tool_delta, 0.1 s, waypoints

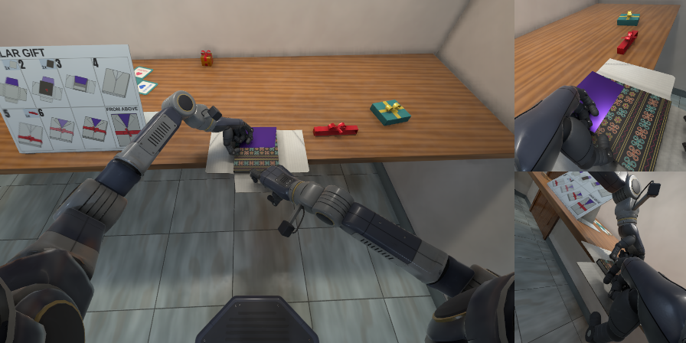R 13 566 346, -31 90 30, -64 -43 63, 32, tips 16 15 107, 16 79 108, 6 44 74, -10 40 66, -21 39 59. L -42 545 487, 38 86 -33, -63 -3 -78, 19, tips 17 -24 107, 17 -71 108, 6 -44 74, -10 -41 66, -21 -39 60. Base. Head 0 54. Camera 559, 0 81 59, 100 0 0

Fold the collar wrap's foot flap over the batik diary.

R494514505500500501501t500500500i500500500m500500500r500500500l500500499 L498500504498500498502t500500500i498495503m500500499r500500500l500500500 B500500500
